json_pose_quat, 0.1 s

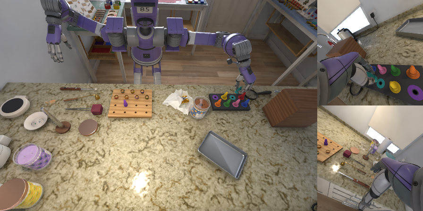R 297 -437 207, 0 0 -100, 99 -12 0, 96, tips 15 -12 123, 21 106 124, 4 106 125, -13 107 122. L 482 527 103, 0 0 -100, -80 -60 0, 7, tips 15 -37 124, 24 -59 126, 6 -59 125, -10 -43 55. Base. Camera 1003 16 694, -57 6 -82, 5 100 4
{"right": {"position": [0.297, -0.437, 0.207], "rotation": [0.000, 0.749, 0.663, 0.003], "gripper": 0.096, "thumb": [0.015, -0.012, 0.123], "index": [0.021, 0.106, 0.124], "middle": [0.004, 0.106, 0.125], "ring": [-0.013, 0.107, 0.122]}, "left": {"position": [0.482, 0.527, 0.103], "rotation": [0.000, 0.896, -0.445, 0.000], "gripper": 0.007, "thumb": [0.015, -0.037, 0.124], "index": [0.024, -0.059, 0.126], "middle": [0.006, -0.059, 0.125], "ring": [-0.010, -0.043, 0.055]}, "base": [0.000, 0.000, 0.000]}

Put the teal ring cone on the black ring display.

{"left": {"position": [0.482, 0.527, 0.096], "rotation": [-0.008, 0.896, -0.445, 0.005], "gripper": 0.000, "thumb": [0.016, -0.048, 0.121], "index": [0.023, -0.053, 0.123], "middle": [0.005, -0.053, 0.123], "ring": [-0.010, -0.042, 0.056]}}
